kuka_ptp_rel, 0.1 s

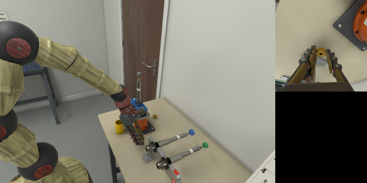R joints -10 -15 35 116 -36 39 -87, 464 -28 875, 23 -33 -91, 82 57 0, 26. Torso joints 58. Camera 130 -501 1506, 47 72 -51, 84 -54 2

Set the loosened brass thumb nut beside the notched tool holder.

PTP_REL {A1 0.18, A2 0.25, A3 0.53, A4 -0.01, A5 -0.65, A6 -0.69, A7 0.64}
GRIP(16.0)
